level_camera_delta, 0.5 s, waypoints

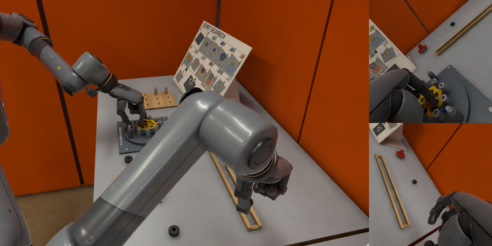R 127 397 387, 0 100 0, 68 0 73, 15, tips 17 24 108, 26 68 109, 6 44 75, -13 40 67. L -165 501 834, 4 100 1, -98 4 -18, 7, tips 16 -30 123, 25 -63 124, 6 -43 69, -13 -42 60. Base. Camera 559, 0 52 85, 100 0 0

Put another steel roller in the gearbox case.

R500500499500499499501t500499500i500499500m500500499r500500500 L510468567500500500501t500500500i500500500m500499506r500501506 B500500500
